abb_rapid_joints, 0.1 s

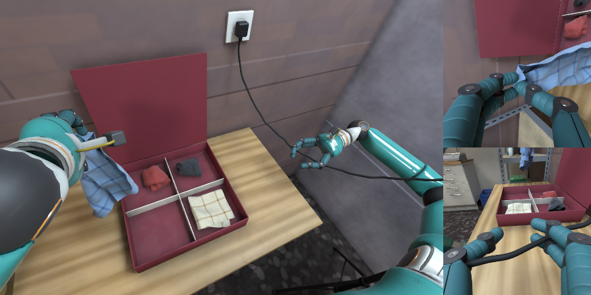R joints 27 81 13 97 150 -73 14, 470 -294 906, 13 96 -26, 99 -13 0, 36, tips 0 -27 146, 12 26 147, -12 26 147. L joints 144 92 -65 111 83 -80 47, 580 253 1165, 82 -11 -56, -55 7 -83, 0, tips 0 6 143, 12 -6 145, -12 -6 145. Torso joints 309. Base. Camera 252 191 1447, 53 -39 -75, -51 -85 8
T_ROB_R: MoveAbsJ [27.2,80.6,13.3,97.3,150.3,-73.4,13.7], vmax, fine, tool0;
T_ROB_R: g_MoveTo 35.7;
T_ROB_R: Set_thumb [0.0,-26.9,145.6];
T_ROB_R: Set_index [11.5,26.2,147.1];
T_ROB_R: Set_middle [-11.5,25.5,147.0];
T_ROB_L: MoveAbsJ [143.8,91.9,-65.1,110.7,83.4,-79.7,46.9], vmax, fine, tool0;
T_ROB_L: g_MoveTo 0.0;
T_ROB_L: Set_thumb [0.0,6.1,143.0];
T_ROB_L: Set_index [11.5,-6.4,145.0];
T_ROB_L: Set_middle [-11.5,-5.6,144.8];
Set_torso [309.2];
Set_base [0.0,0.0,0.0];

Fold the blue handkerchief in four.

T_ROB_R: Set_thumb [0.0,-27.6,145.6];
T_ROB_R: Set_index [11.5,26.3,147.0];
T_ROB_R: Set_middle [-11.5,24.9,146.9];
T_ROB_L: MoveAbsJ [144.1,91.3,-64.8,111.0,83.6,-80.1,47.4], vmax, fine, tool0;
T_ROB_L: g_MoveTo 0.5;
T_ROB_L: Set_thumb [0.0,1.6,140.7];
T_ROB_L: Set_index [11.5,-1.3,142.8];
T_ROB_L: Set_middle [-11.5,-1.6,142.9];
Set_base [0.2,0.1,0.0];
